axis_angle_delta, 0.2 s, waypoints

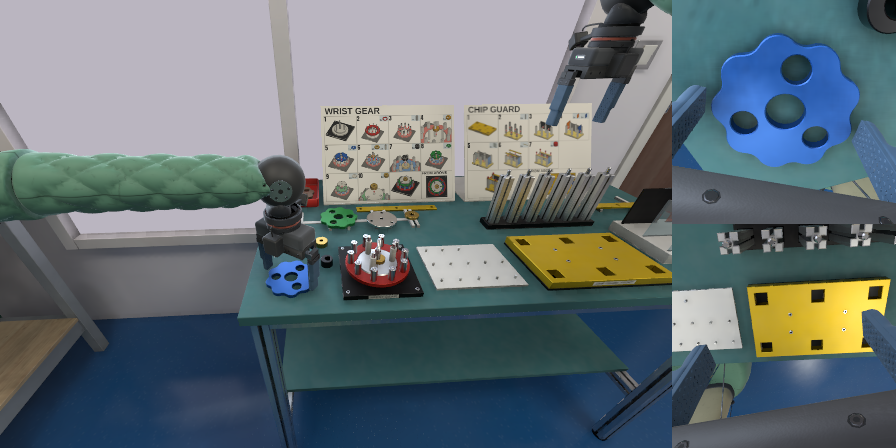R 613 -643 298, 0 0 -100, 0 -100 0, 110. L 593 -29 22, 0 1 -100, -69 -72 0, 110. Base. Camera 146 -25 425, 82 -19 -54, -23 -97 0

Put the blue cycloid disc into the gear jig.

right position: 0.0 0.0 0.0; rotation: -0.72 -0.69 -0.07 0.1
left position: 0.0 0.0 -0.4
base: 0.0 0.0 0.0
